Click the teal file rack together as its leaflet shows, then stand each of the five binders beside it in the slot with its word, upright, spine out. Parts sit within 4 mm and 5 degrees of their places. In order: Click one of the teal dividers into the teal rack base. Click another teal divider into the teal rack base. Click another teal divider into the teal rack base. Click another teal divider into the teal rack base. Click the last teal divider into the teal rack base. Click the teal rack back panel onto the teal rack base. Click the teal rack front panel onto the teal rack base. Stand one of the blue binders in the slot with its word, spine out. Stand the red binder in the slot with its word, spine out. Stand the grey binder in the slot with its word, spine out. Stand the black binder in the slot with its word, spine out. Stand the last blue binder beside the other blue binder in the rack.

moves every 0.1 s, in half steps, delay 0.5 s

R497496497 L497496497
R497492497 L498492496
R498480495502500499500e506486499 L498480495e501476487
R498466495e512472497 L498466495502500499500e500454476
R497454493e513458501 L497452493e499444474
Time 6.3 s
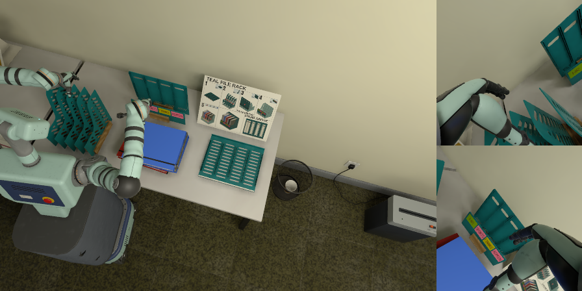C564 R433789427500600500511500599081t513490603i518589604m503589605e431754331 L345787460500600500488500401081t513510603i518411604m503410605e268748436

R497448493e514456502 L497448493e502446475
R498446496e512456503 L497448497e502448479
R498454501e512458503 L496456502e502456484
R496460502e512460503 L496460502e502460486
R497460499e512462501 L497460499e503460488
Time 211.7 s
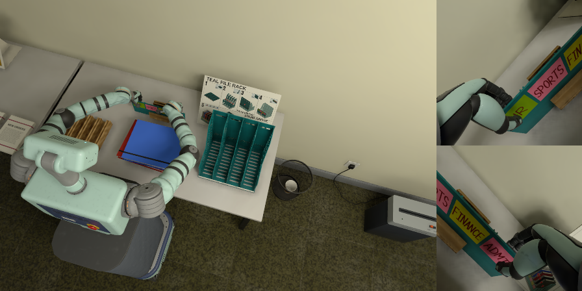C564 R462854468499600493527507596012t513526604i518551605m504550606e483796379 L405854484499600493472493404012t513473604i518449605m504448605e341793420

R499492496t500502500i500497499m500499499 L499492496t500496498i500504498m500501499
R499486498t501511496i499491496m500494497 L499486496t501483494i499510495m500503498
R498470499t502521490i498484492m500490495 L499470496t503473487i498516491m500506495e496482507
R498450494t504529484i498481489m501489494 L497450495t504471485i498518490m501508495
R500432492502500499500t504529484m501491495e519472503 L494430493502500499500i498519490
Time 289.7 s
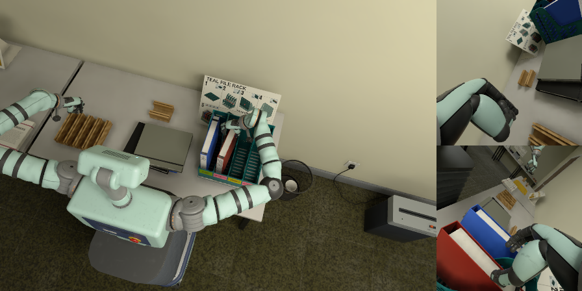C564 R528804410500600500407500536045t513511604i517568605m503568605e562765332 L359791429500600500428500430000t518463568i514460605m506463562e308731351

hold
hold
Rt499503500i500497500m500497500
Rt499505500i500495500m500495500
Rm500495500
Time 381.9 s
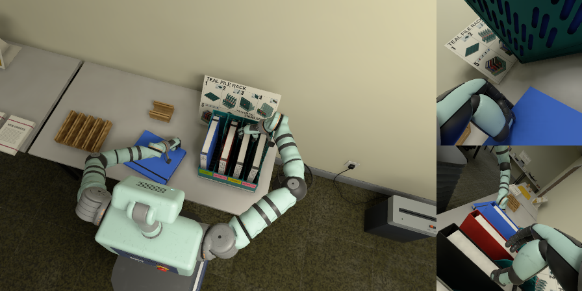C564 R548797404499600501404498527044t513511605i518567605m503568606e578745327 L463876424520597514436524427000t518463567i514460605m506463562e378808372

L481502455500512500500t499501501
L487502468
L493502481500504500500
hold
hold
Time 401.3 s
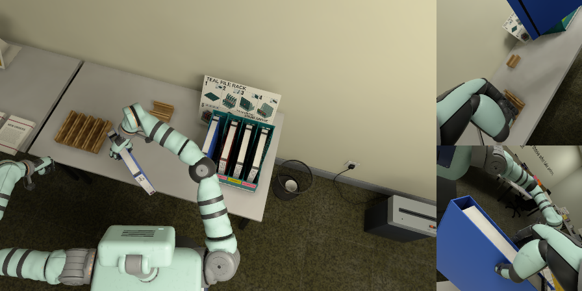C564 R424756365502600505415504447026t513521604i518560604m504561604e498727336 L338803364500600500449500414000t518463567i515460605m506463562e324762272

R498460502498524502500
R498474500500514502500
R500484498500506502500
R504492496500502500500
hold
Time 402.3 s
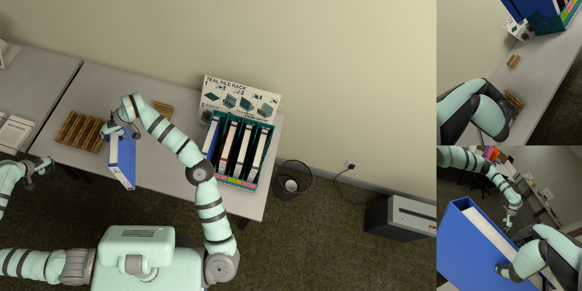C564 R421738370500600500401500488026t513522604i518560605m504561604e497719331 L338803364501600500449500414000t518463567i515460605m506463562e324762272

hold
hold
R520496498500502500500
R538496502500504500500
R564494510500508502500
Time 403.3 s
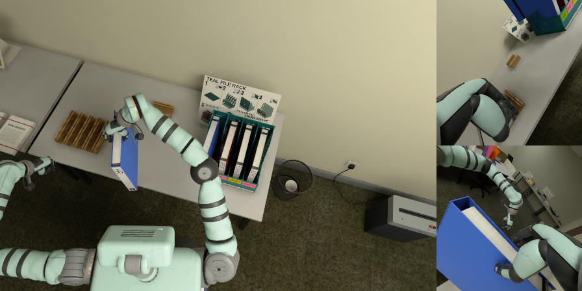C564 R426738370500600500400500491026t513522604i518560605m504561604e507718333 L338803363501600500449500414000t518463567i515460605m506463562e324762272

R608494519498512500500
R608498521498514500500
R610494521500514500500
R610488519500514500500
R610492519500512500500
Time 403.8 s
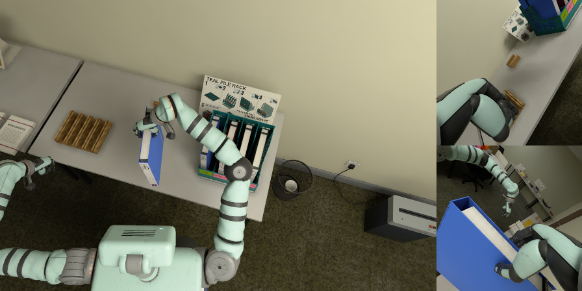C564 R455739375499600501400499503026t513522604i518560605m504561604e534719332 L338803364500600500449500414000t518463567i515460605m506463562e324762272

R608496521500512498500
R600498521500512498500
R590500520500512500500
R568512514500510500500
R544524506500506500500
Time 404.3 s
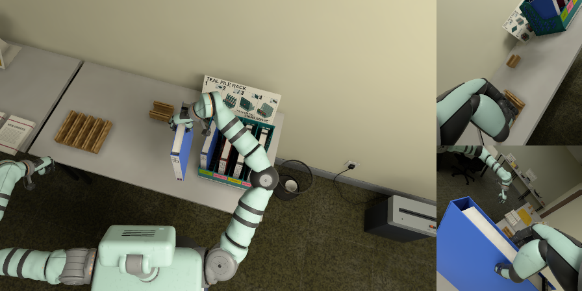C564 R484738382498600501401498516026t513522604i518560605m504561604e552721326 L338803364501600500449500414000t518463567i515460605m506463562e324762272

R524524500
R510516498
R502508496
hold
hold
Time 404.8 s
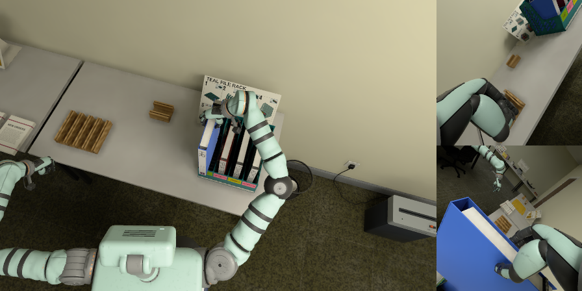C564 R508742388498600501404498526026t513522604i518560605m504561604e561725321 L338803364500600500449500414000t518463567i515460605m506463562e324762272

hold
hold
hold
R502492498
R500492498
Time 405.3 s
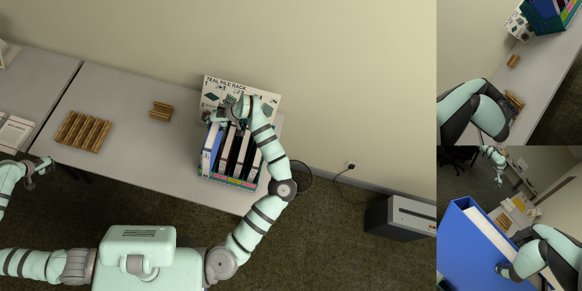C564 R510746388498600501404498527026t513522604i518560605m504561604e563726321 L338803364500600500449500414000t518463567i515460605m506463562e324762272

hold
hold
hold
R502500498
R502508500
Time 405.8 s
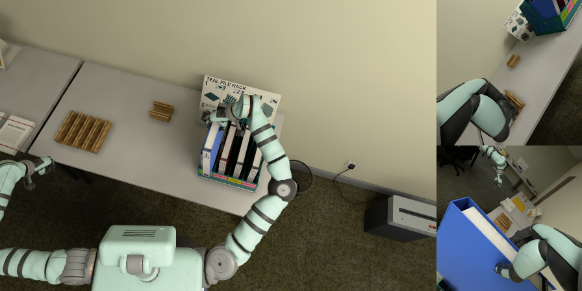C564 R510746388498600501404498527026t513522604i518560605m504561604e562726321 L338803364500600500449500414000t518463567i515460605m506463562e324762272

R500518500500500502500
R500524500
R500524498
R498522498
R498516500502498500500
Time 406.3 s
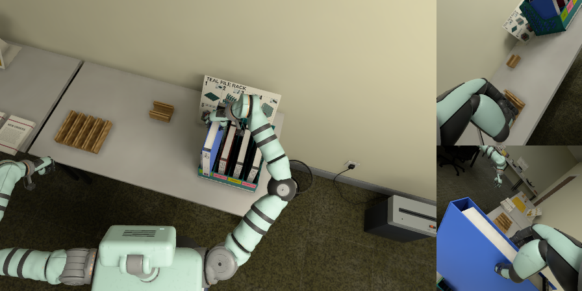C564 R510747388498600501404498527026t513522604i518560605m504561604e563727321 L338803363500600500449500414000t518463567i515460605m506463562e324762272

R496508500
R496504498
R498500498
R500496496
hold
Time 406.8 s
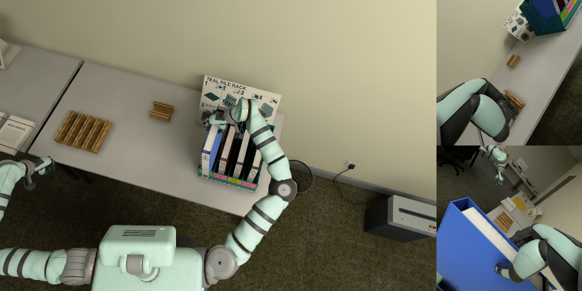C564 R509755389497600501404497527026t513522604i518560605m504561604e564730322 L338803364500600500449500414000t518463567i515460605m506463562e324762272

hold
R502500502
R504510508
R506518516
R508522524
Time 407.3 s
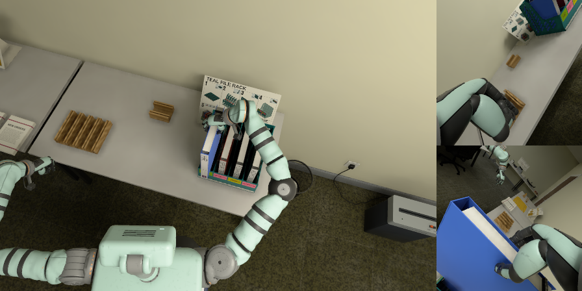C564 R508756390497600501403497526026t513522604i518560605m504561604e564731322 L338803364500600500449500414000t518463567i515460605m506463562e324762272

R510528532t503524491i499486497m500489497
R512532536
R514536540
R514536542
R512538542
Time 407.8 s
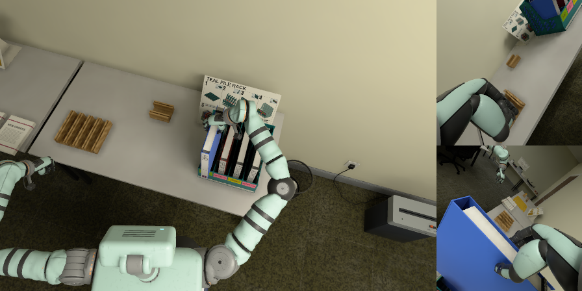C564 R509760393497600501403497526026t513522604i518560605m504561604e563733325 L338803363500600500449500414000t518463567i515460605m506463562e324762272

R512536538
R512528530
R510520522
R508514516
R506512512
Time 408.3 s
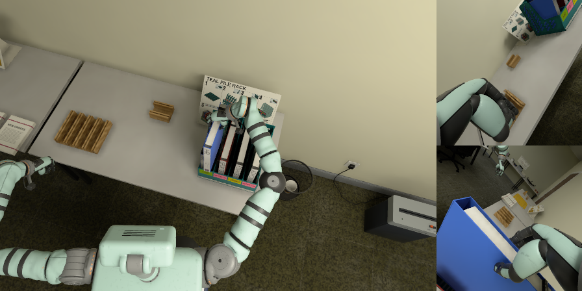C564 R512771405497600501403497526026t515522604i518561605m504560605e555740332 L338803364500600500449500414000t518463567i515460605m506463562e324762272

R504514508
R504518504
R504522502
R502526498
R502530496t501524491
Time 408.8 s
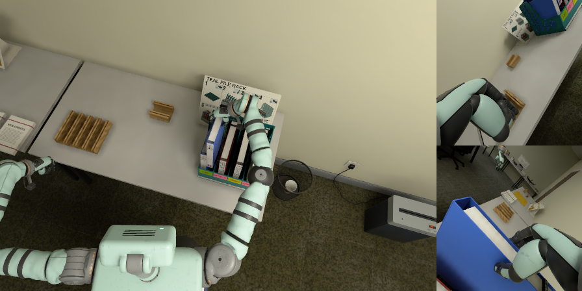C564 R515780413497600501403497526026t515522604i518561605m504560605e548744337 L338803364500600500449500414000t518463567i515460605m506463562e324762271

R504532494
R502540492
R500546488
R498548488
R498546490
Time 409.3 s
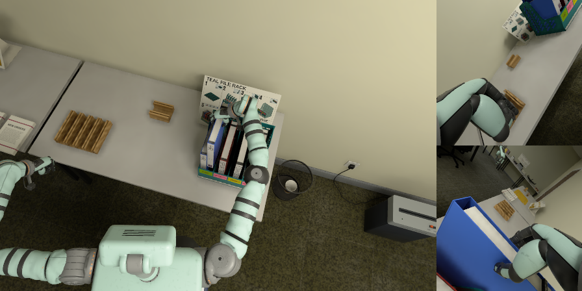C564 R515787415497600501403497526026t514522604i518561605m504560605e547749338 L338803364500600500449500414000t518463567i515460605m506463562e324762271

R500540492
R500534494
R500522494
R502510494
R502502494
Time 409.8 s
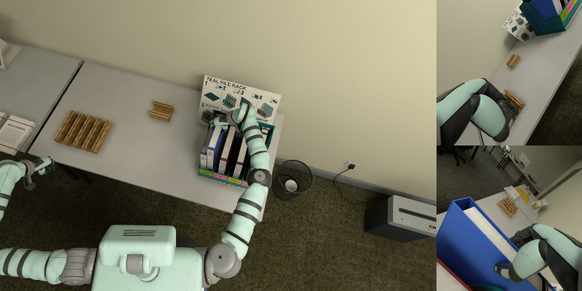C564 R515801413497600501403497526026t514522604i518561605m504560605e551756337 L338803364500600500449500414000t518463567i515460605m506463562e324762271

hold
hold
hold
R500494496502498502500
R498496498t500524491m500489496
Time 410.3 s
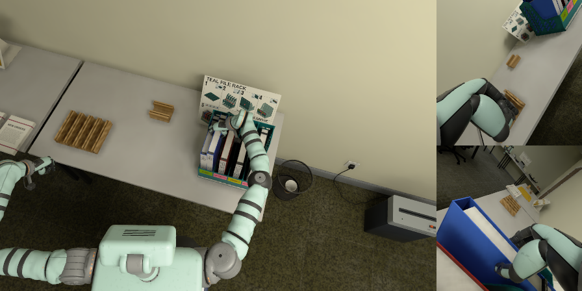C564 R515810413497600501403497526026t514522604i518561605m504560605e552760337 L338803364500600500449500414000t518463567i515460605m506463562e324762271

hold
hold
hold
Rt500517495i500490498m500492497
Rt499512497i500494499m500494497
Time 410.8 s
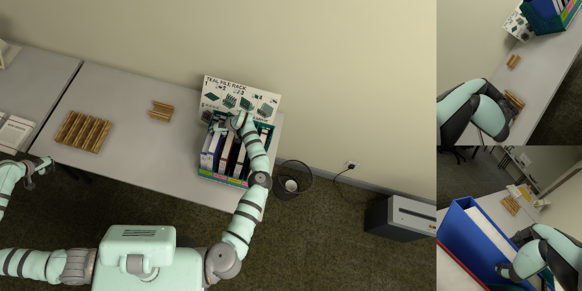C564 R515810413496600502403496525026t514522604i518561605m504560605e552760337 L338803364500600500449500414000t518463567i515460605m506463562e324762272

Rt499508498i500497500m500495498
Rt499506498i500498499m500496498
Rt499504499i500499500m500497499
Rt499502499i500500499m500498499
Rt499502500i500501500
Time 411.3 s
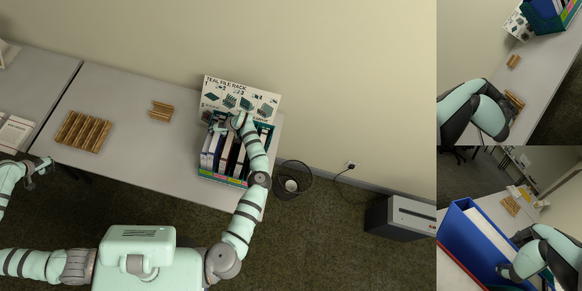C564 R514810413496600502403496525027t513521604i518560605m503560605e552760337 L338803364500600500449500414000t518463567i515460605m506463562e324762272

Rt500505500i500497500m500495500
R502500496t501502500i500497500m500498501
Rm500498501
R502496498t501501501i500497500m500498501
Rt500502501i500496501m500496501
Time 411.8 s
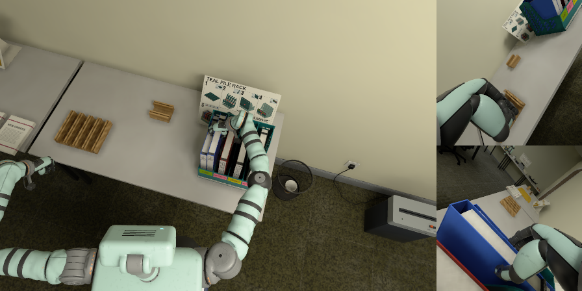C564 R514810413496600502403496525028t512520604i518561605m503560604e551760337 L338803364500600500449500414000t518463567i515460605m506463562e324762272

Rm500496500
Rt500504500i500495500m500495500
Rt500505500i500493500m500494500
Ri500493500m500495500
Rt500505500i500494500m500494500
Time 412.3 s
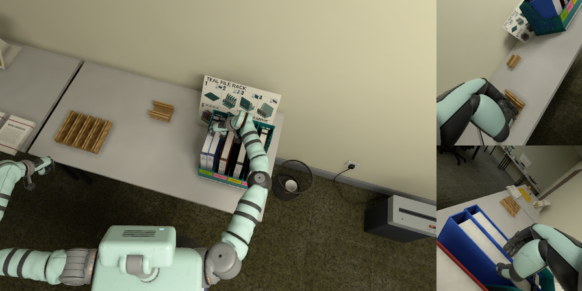C564 R514809413496600502403496525021t513523604i518557605m503556605e551760337 L338803363500600500449500414000t518463567i515460605m506463562e324762272

Rt500505500i500493500m500494500
Rt500506500i500493500m500494500
Rt500506500i500495499
Rt500505499i500497499m500499499
R500492498t501512496i499493498m500497498
